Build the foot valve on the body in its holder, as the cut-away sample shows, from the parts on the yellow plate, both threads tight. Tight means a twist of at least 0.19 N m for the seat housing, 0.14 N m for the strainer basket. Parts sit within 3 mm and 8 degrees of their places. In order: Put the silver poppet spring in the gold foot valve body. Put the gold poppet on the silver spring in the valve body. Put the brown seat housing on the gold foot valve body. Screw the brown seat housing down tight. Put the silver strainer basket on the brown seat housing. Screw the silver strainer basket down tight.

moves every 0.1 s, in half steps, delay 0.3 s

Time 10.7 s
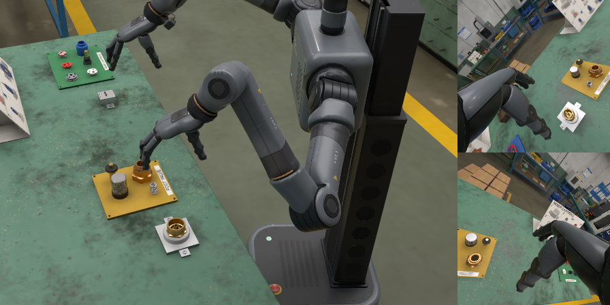C539 R443700594500600500400500496096t517487622i529606624m506607625r482607621e493670679 L475703506500600500600500503096t517513622i529394623m506393625r482393621e552726488

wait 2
Rr501490501
Rr504458495
Rr505437468
Rr504449448
Rr501477454
hold
Rr500500492
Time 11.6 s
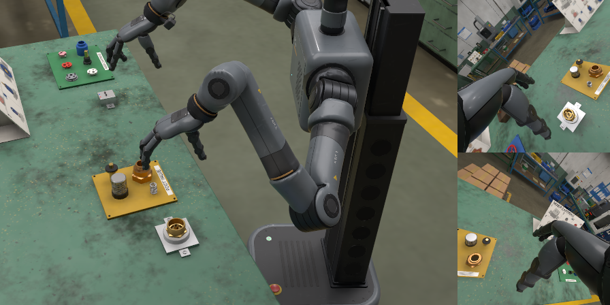C539 R443700594500600500400500496096t517487622i529606624m506607625r487544591e493670679 L475703506500600500600500503096t517513622i529394623m506393625r482393621e552726488

hold
R500496500 L500496500
R500486500e500486500 L500486500e500486500
R500472500e500472500 L500472500e500472500
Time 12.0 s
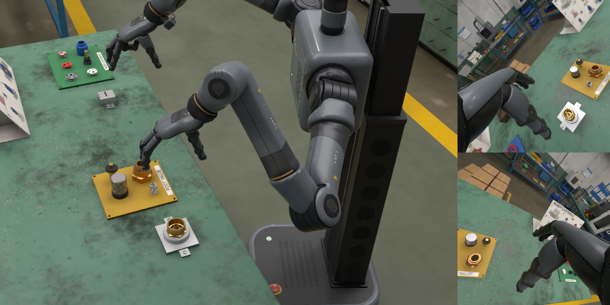C539 R443700594500600500400500496096t517487622i529606624m506607625r487540567e493670679 L475703506500600500600500503096t517513622i529394623m506393625r482393621e552726488

R501460502e500462500 L501460502e500462500
R501452502e502456499 L501452502e497454500
R500448500e502454499 L500448500e496452498
R500454500e502458499 L500454500e499456498
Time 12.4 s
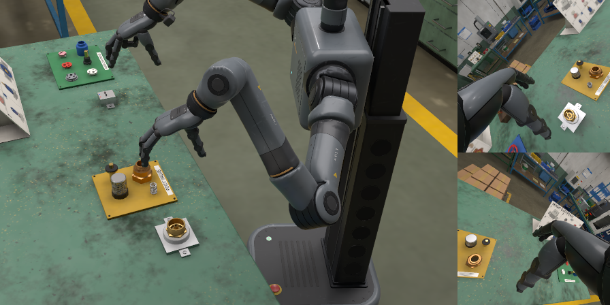C539 R442696594500600500400500496096t517487622i529606624m506607625r487540567e493665679 L475699506500600500600500503096t517513622i529394623m506393625r482393621e551721488

R500462500e500462500 L500462500e500462500
R500462500e500462500 L500462500e501462502
R500460500e500460500 L501460502e501460502
R501460502e500458500 L501458502e500458500
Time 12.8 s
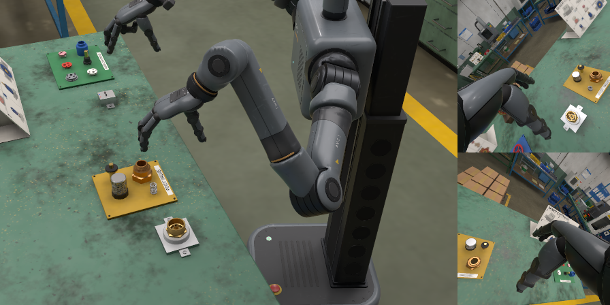C539 R443685594500600500400500496096t517487622i529606624m506607625r487540567e493656679 L475689506500600500600500503096t517513622i529394623m506393625r482393621e551711488

R501460502e500460500 L500460500e500460500
R500460500e500460500 L500460500e500460500
R500460500e500460500 L500460500e500460500
R500460500e500460500 L500460500e500460500
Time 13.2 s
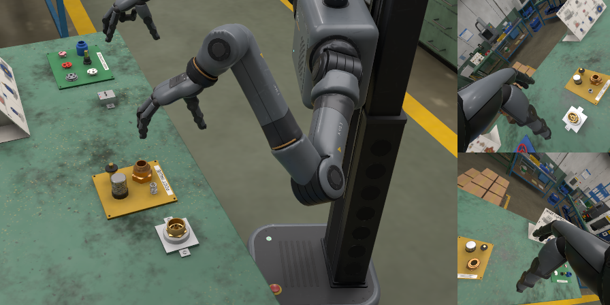C539 R443677594500600500400500496096t517487622i529606624m506607625r487540567e493647679 L475680506500600500600500503096t517513622i529394623m506393625r482393621e551702488

R500462500e500462500 L500462500e501462502
R500462500e498460501 L500462500e503462500
R503468500e500462503 L501468502e507466503
R503480500e500474503 L501480502e506478501
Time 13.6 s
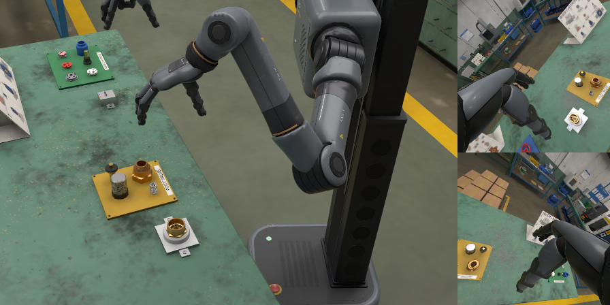C539 R443668594500600500400500496096t517487622i529606624m506607625r487540567e493639679 L475672506500600500600500503096t517513622i529394623m506393625r482393621e551694488

R500494500
hold
L499500498
hold
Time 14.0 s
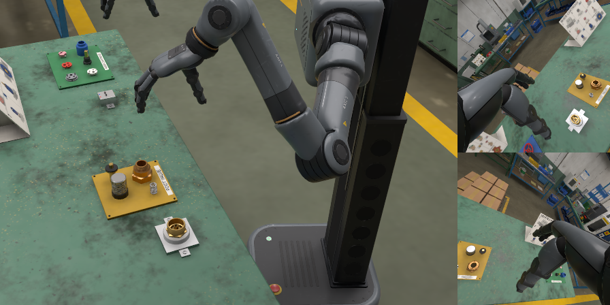C539 R443663594500600500400500496096t517487622i529606623m506607625r487540567e493633679 L475666506500600500600500503096t517513622i529394623m506393625r482393621e552689488

hold
B500500502
B502500509
B506500521
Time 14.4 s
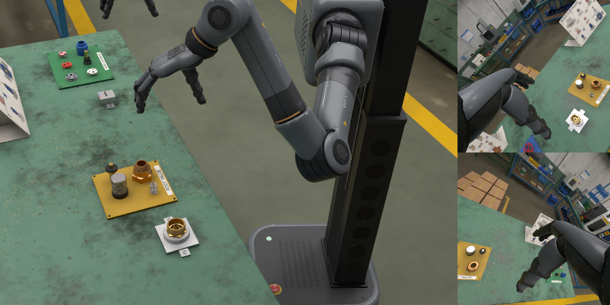C539 R443663594500600500400500496096t517487622i529606623m506607625r487540567e493633679 L475667506500600500600500503096t517513622i529394623m506393625r482393621e552689488

L500500497 B509500535
R496502495 B512501547
B515501557
R501500494 L502500496 B517501564
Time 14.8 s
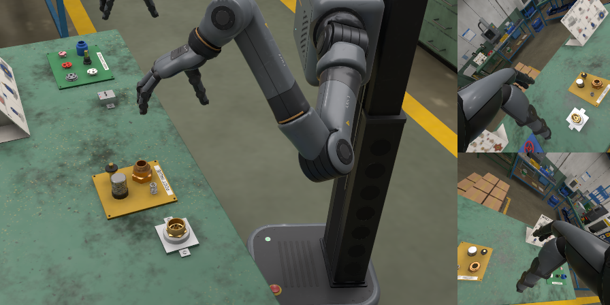C539 R442663589500600499400500493096t517487622i529606623m506607625r487540567e487633674 L478666502500600500600500507096t517513622i529394623m506393625r482393621e556689486

B518501569
R502498499 B520501575
B521502578
R502500499 L502500499 B521502579
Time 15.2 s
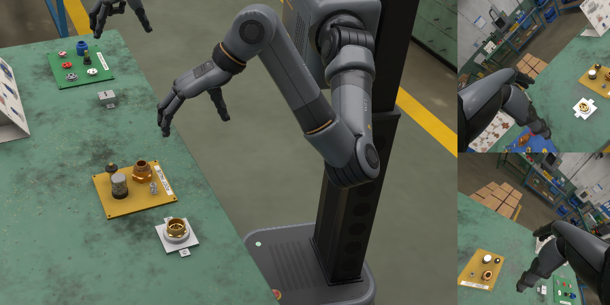C539 R441663559500600500404500473096t517487622i529606623m506607625r487540567e470633654 L494666481500600500596500527096t517513622i529394623m506393625r482393621e573689483

B520502577
B519501572
B518501567
L500498503 B516501560
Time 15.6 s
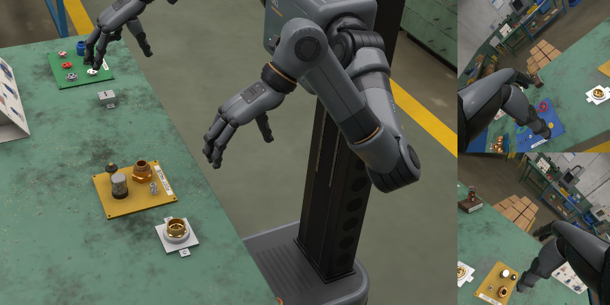C539 R447663530500600500411500454096t517487622i529606623m506607625r487540567e455633625 L514667464500600500589500546096t517513622i529394623m506393625r482393621e594689482

B514501552
R500498503 L498498501 B511501541
B508501529
L498498504 B504500516
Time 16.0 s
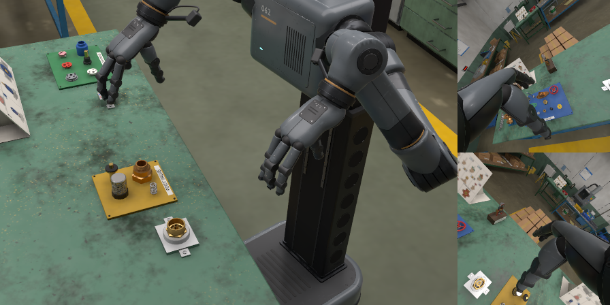C539 R459663502500600500423500436096t517487622i529606623m506607625r487540567e447633600 L539667452500600500577500564096t517513622i529394623m506393625r482393621e610689485

R497498507 L496498505
hold
hold
hold
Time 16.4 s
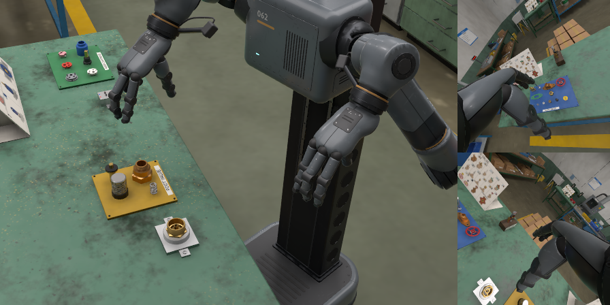C539 R464663495500600500427500432096t517487622i529606623m506607625r487540567e446633593 L546667449500600500573500568096t517513622i529394623m506393625r482393621e615689487

hold
hold
hold
hold
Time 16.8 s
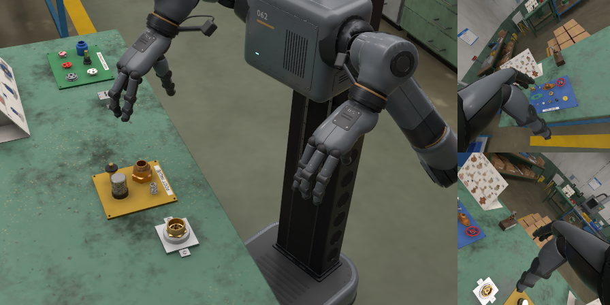C539 R463663496500600500427500432096t517487622i529606623m506607625r487540567e446633593 L545666450500600500574500568096t517513622i529394623m506393625r482393621e615689487

R500510510t500504501i500496501m500496500
R498526518t500510502i499491501m500490500
R495548533t500511501i499489501m500488500
R493566549t500512501i499488500m500488500
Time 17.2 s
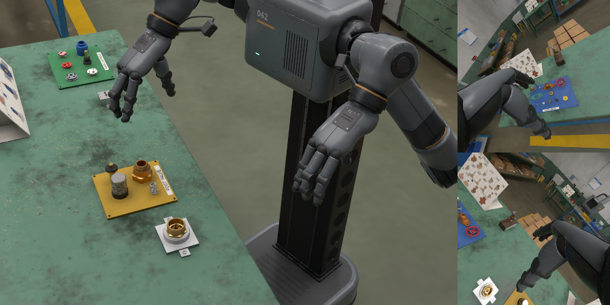C539 R463663496500600500427500432096t517487622i529606624m506607625r487540567e445634594 L545666450500600500574500568096t517513622i529394623m506393625r482393621e615689487

R490580559t500512500i499489500m500488500
R492586560t500512500i499489500m500488500
R490588561t500511500i499488500m500488500
R491588563t500511500i499488500m500488500
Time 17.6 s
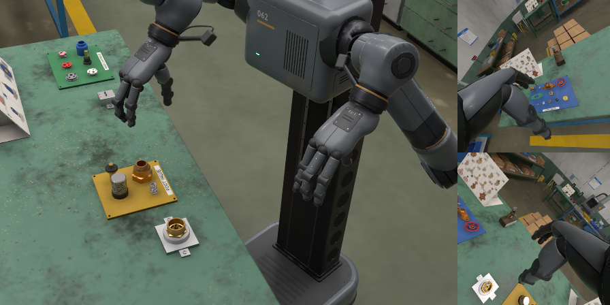C539 R462674504500600499427499432075t517501624i528591625m506593625r487540567e440639602 L545667449500600500574500568096t517513622i529394623m506393625r482393621e615689487

R491590563t500501500i500498500m500499500
R491590563t500510499i500496499m500495499r500500499
R493588562t500499500i500497500m500497500r500500501
R494586561t500503500m500495500r500500501
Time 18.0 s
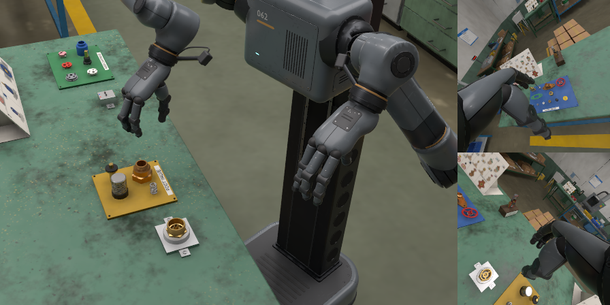C539 R460696519500600499427499432046t517515624i526577625m506578625r487540567e435646615 L545666449500600500574500568096t517513622i529394623m506393625r482393621e615689487

R495586558t500508499i500496500m500496500r500500499
R494588556t502525495i499489498m500490497r500500497
R494592553t500501500i500499500m500499500r500500499
R495594551i500503501m500503501r500500501
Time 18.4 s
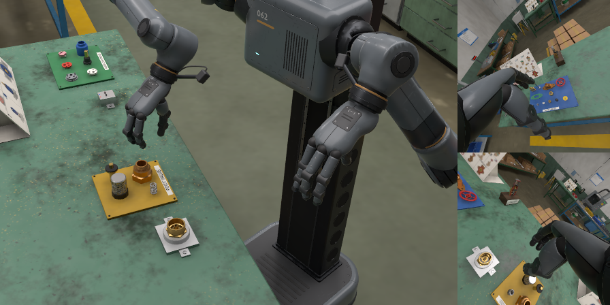C539 R459712530500600499427500432041t517517624i526574625m506574624r487540567e434652627 L545666450500600500574500568096t517513622i529394623m506393625r482393621e615689487

R492594547
R492590543i500503500
R496576535
R496560525
